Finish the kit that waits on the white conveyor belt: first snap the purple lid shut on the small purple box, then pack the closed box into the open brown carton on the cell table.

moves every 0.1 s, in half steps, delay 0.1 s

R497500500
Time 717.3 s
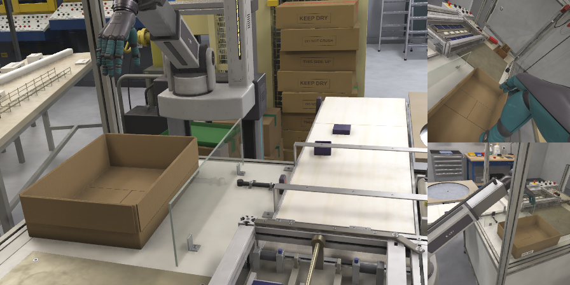C521 R440562557500600500468500405093t515490622i521603619m504605623r487605619l472601598e449525606

hold
R498500499i501500500r500493502l500498501
Ri502500500m501500500r500464501l501481507
Rm502500500r501442485l504457503
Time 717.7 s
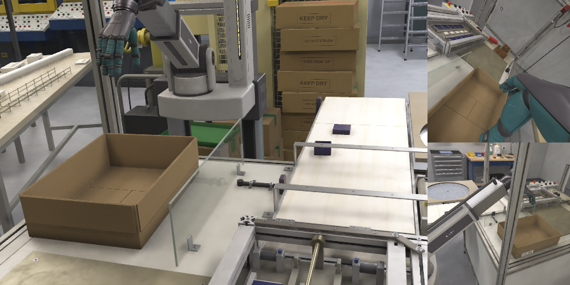C521 R441562557500600500468500405093t515490622i522603619m504605623r487601621l472600599e449525605

Rm502500500r503440464l509440482
Ri501500500r504463462l509453467
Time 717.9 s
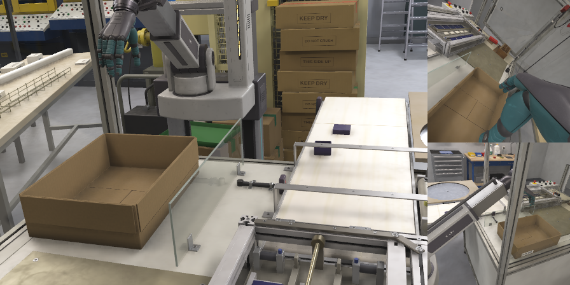C521 R441562557500600500468500405093t515490622i523603619m505605623r487557614l474569605e449525605

Rr503485473l507476471
Rl502495487
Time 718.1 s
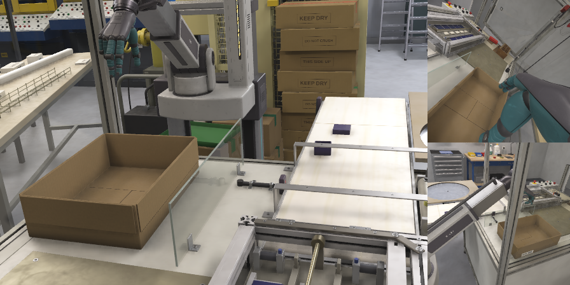C521 R441562557500600500468500405093t515490622i524603619m506605623r491534587l480536581e449525605

Rr500499494l502498494
R509502505t500504500i500497501m500496500l501499497
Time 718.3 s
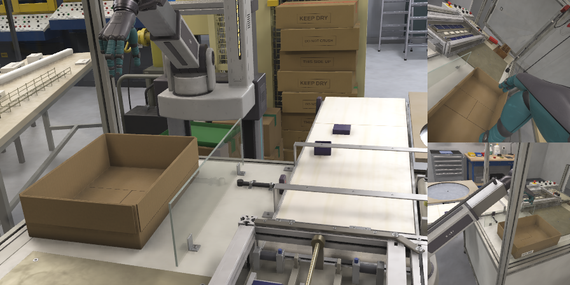C521 R441562557500600500468500405093t515490622i524603619m506605623r491532580l481534574e449525605

R528504512t500507500i500494502m500493500
R555506524500496500500t500510500i500491503m500490500
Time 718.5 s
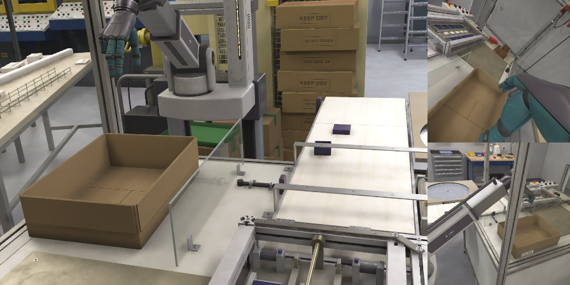C521 R442562558500600500468500405093t515492622i524602620m506603623r491532579l481533571e452525607

R576510533500492500500t500510500i500492502m500490500
R590512538500486500500t500504500i500497501m500495500
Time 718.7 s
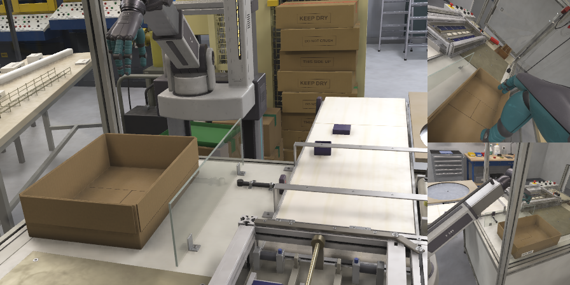C521 R449563560500600500470500405082t515499622i524596621m506596623r491532578l481532571e458526610

R596512541501480498500t500504500i500496501m500496500
R599512543501474498500t500505500m500497500r500499499l501500499
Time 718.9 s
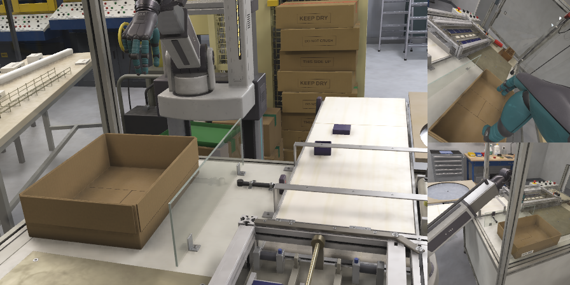C521 R459564565499600499475499403077t515502622i524594622m506593623r491532578l481532571e465528615

R599514543501470498500t500513500i500494501m500493500r500499496l501499497
R599514543501468498500t500501500i500499500m501500500r500499500l501500500
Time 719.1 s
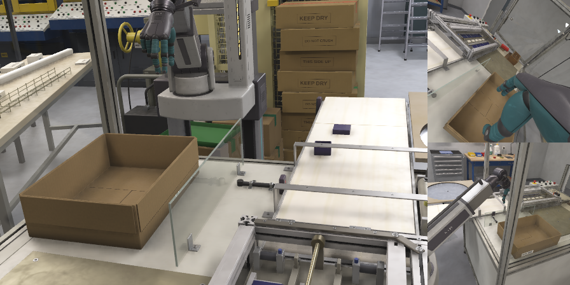C521 R470566569499600500485500401071t515505622i524591623m506591623r491531578l481532570e472530620

R600512542501468498500t500497500i500501500m500502500r500500501
R598512540501466498500t500494500m500503500
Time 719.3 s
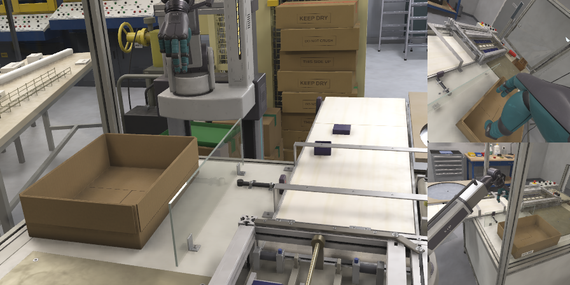C521 R480567574499600500496500400066t515509622i524589623m506589623r491531577l482532569e478531624

R598512540501466498500
R597512542501466498500
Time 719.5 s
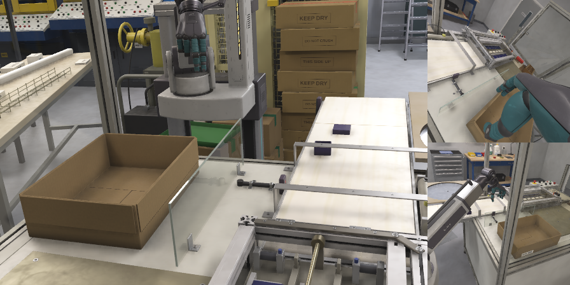C521 R489568577499600500505500400071t515505622i524591623m506591623r491531578l482532570e481532626

R599512543500466497500
R599514543500466497500
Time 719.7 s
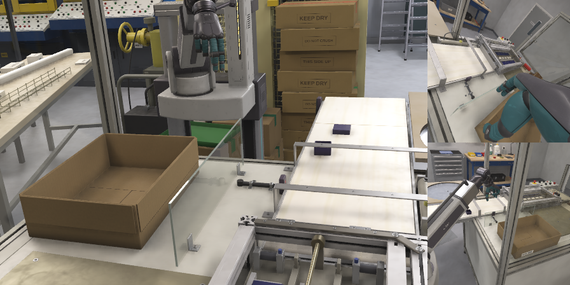C521 R502570583499600500520500402072t515504622i524591623m506591623r491531578l482532570e490534631

R598518540501466498500
R597522539502466497500
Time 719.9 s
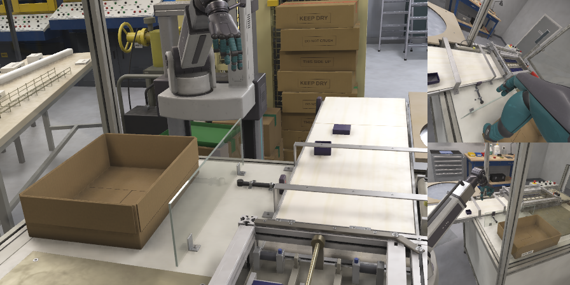C521 R513572588499600499532500405072t515504622i524591623m506591623r491531578l482532570e496536634

R597524539502466497500
R596528541501466498500
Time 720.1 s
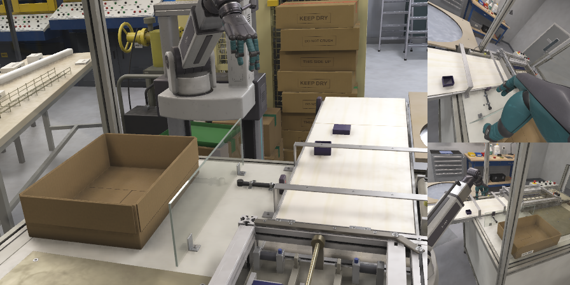C521 R523574592499600500543500410072t515504622i524591623m506591623r491531578l482532570e502538636

R596534541501466498500
R594540539501466498500
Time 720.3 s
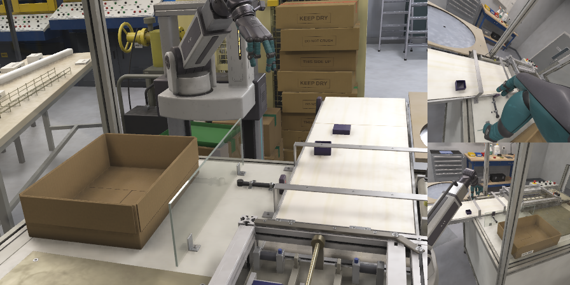C521 R533577596499600500554500416072t515504622i524591623m506591623r491531578l482532570e509541638

R591542537500464497500
R589548536500464497500
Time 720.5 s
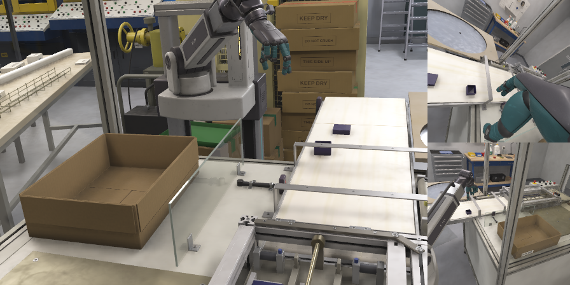C521 R543582601499600500564501423072t515504622i524591623m506591623r491531578l482532570e515544640

R589552536501466498500
R587556536501466498500
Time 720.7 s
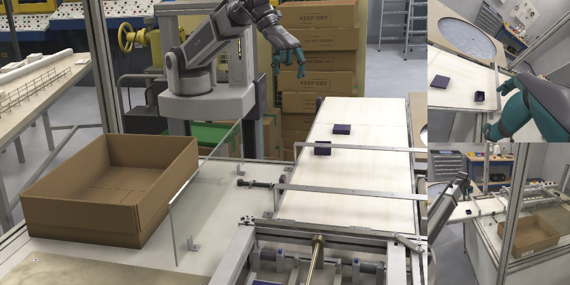C521 R553587605499600499573500432072t515504622i524591623m506591623r491531578l482532570e521549641

R585558535501464498500
R581564534501466498500
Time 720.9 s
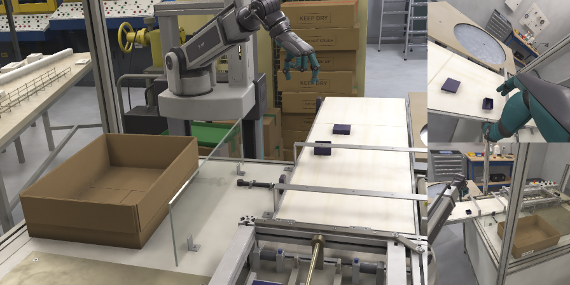C521 R562593609499600500581501442072t515504622i524591623m506591623r491531578l482532570e527554641

R577568531500466497500
R576570530501470496500
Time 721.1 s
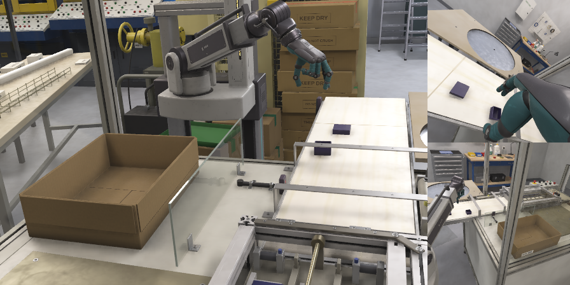C521 R571600612499600500588501452072t515504622i524591623m506591623r491531578l482532570e533560641

R574572529502476497500
R570574528501482498500
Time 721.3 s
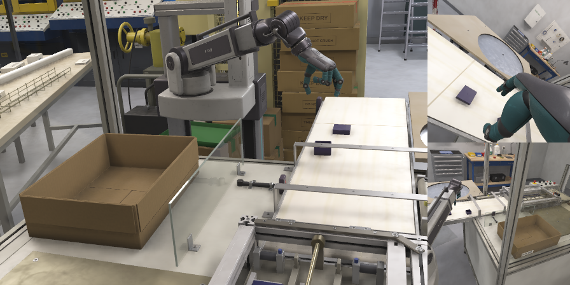C521 R579607616500600500592500462072t515504622i524591623m506591623r491531578l482532570e539566642

R563570527500488497500
R551558520500494497500
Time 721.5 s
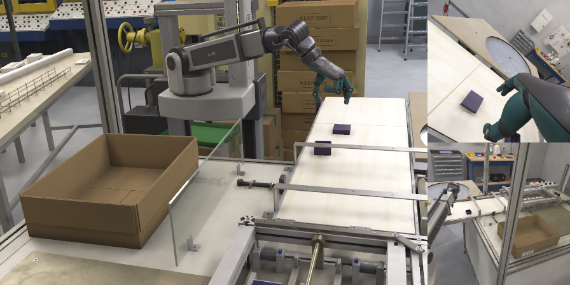C521 R585613618499600500594501466072t515504622i524591623m506591623r491531578l482532570e542569642

R537544514
R522526508
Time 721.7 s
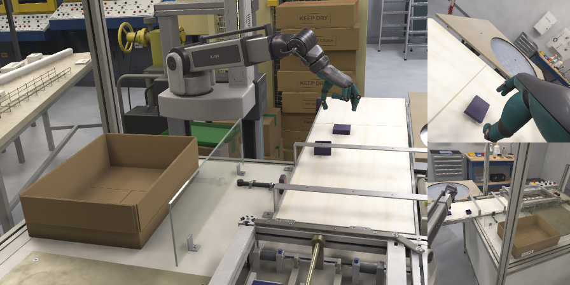C521 R592621621500600500595500469072t515504622i524591623m506591623r491531578l482532570e548576644

R507510503500500500500
hold
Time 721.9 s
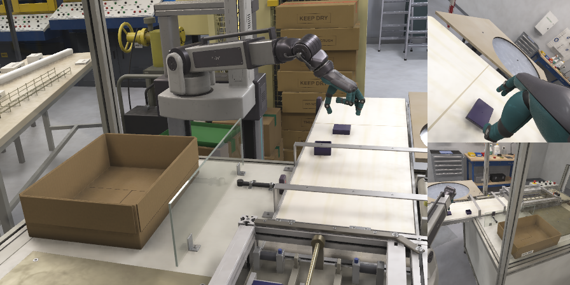C521 R594623622500600500595500469072t515504622i524591623m506591623r491531578l482532570e549577645

hold
hold
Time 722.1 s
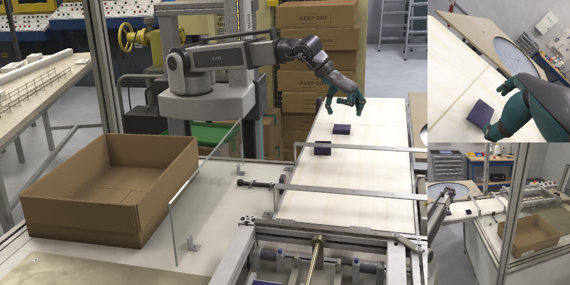C521 R594623622500600500595500469072t515504622i524591623m506591623r491531578l482532570e549577645

hold
hold
R495498496
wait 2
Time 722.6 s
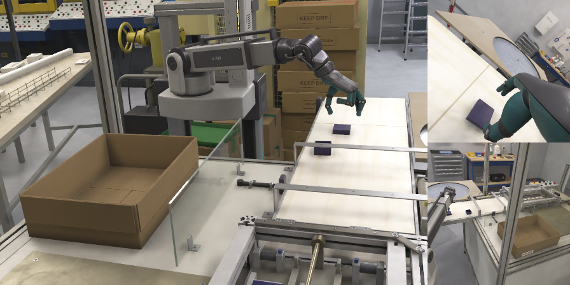C521 R594623622500600500595500469072t515504622i524591623m506591623r491531578l482532570e549577645

R496502499
R495518503
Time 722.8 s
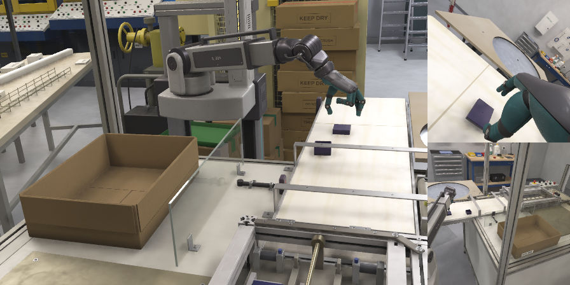C521 R594623622500600500595500469072t515504622i524591623m506591623r491531578l482532570e549577645

R491538508
R491548508
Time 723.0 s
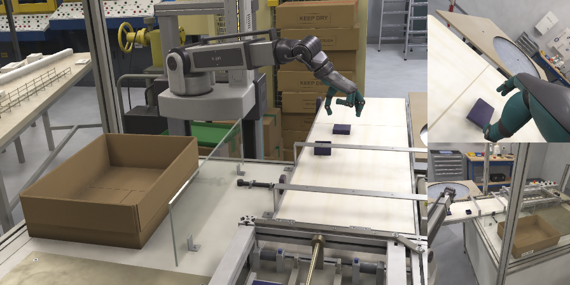C521 R593626622500600500595500469072t515504622i524591623m506591623r491531578l482532570e548581645

R493548502
R496542499
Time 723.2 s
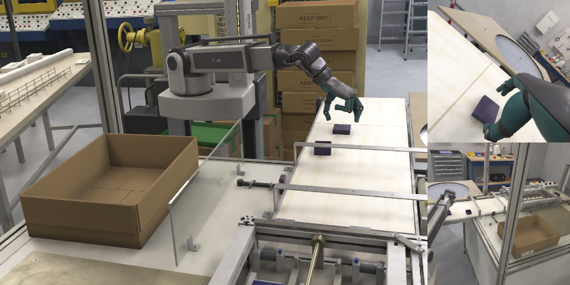C521 R593631623500600500595500469072t515504622i524591623m506591623r491531578l482532570e547585646

R496532499
R497516500
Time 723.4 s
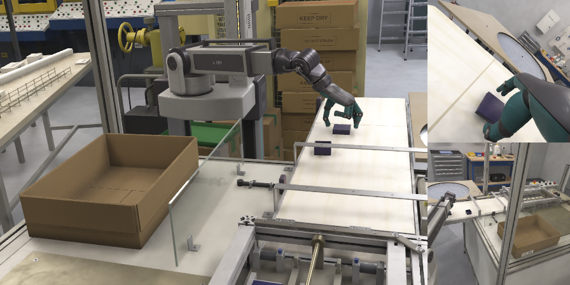C521 R592636623500600500595500469072t515504622i524591623m506591623r491531578l482532570e547588646

hold
hold
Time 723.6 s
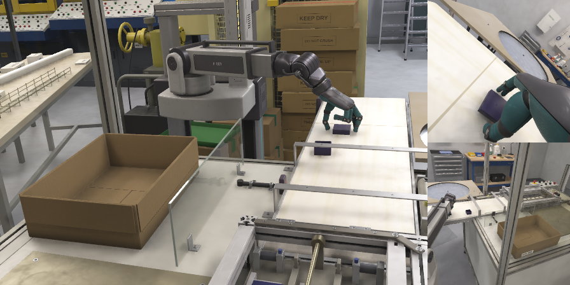C521 R592637623500600500595500469072t515504622i524591623m506591623r491531578l482532570e547589646

hold
Rt500504500i500496501m500497500
Rt500506500i500495501m500495500
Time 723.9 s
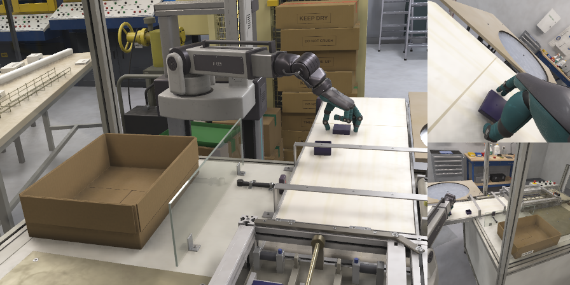C521 R592637623500600500595500469071t515505622i524590623m506590623r491531578l482532570e547589646

Rm500495500
Ri500498500m500495500
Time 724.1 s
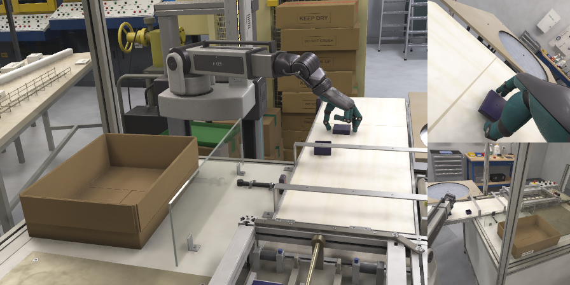C521 R592637623500600500595500469063t515509622i524587623m506587623r491531578l482532570e547589646

Rm500495500
Rt500501500i500498500m500495500
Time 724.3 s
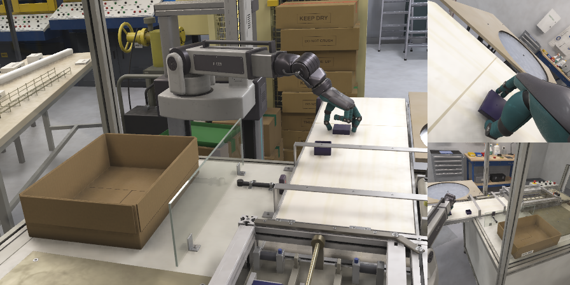C521 R592637623500600500595500469060t515510622i524586623m506584623r491531578l482532570e547589646

Rt500502500i500497500m500495500
Rt500503500i500497500m500495500
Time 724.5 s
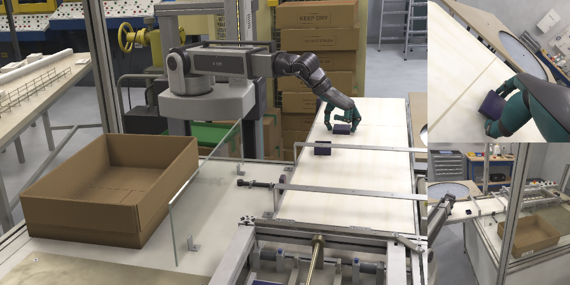C521 R592637623500600500595500469057t515511622i524584623m506581623r491531578l482532570e547589646

Rt500504500i500497500m500495500
Ri500497500m500495500
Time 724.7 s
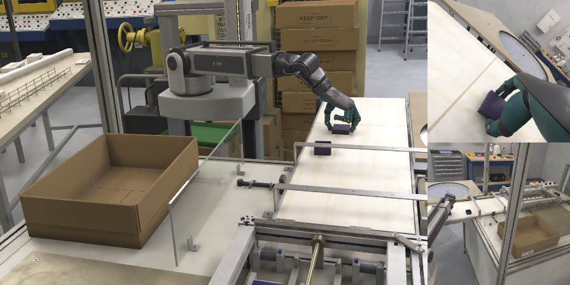C521 R592637623500600500595500469053t515513622i524582623m506578623r491531578l482532570e547589646

Rt500499500i500497500m500500499
hold
Ri500498500
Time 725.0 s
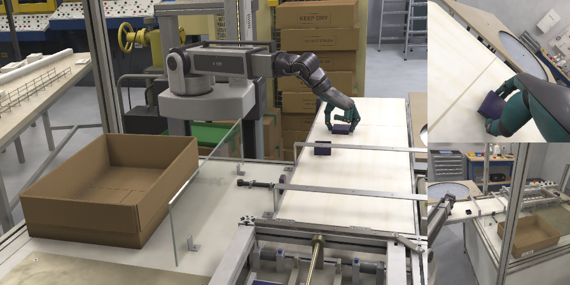C521 R592637623500600500595500469052t515512622i524580623m506578623r491531578l482532570e547589646

Ri500497500
Rm500501501
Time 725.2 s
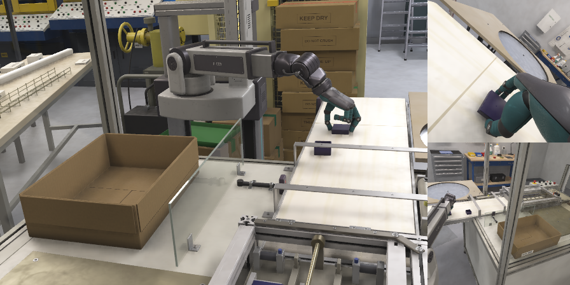C521 R592637623500600500595500469053t515511622i524579623m506579622r491531578l482532570e547589646

Ri500497500
R497490498t500506499m500499500r500500499
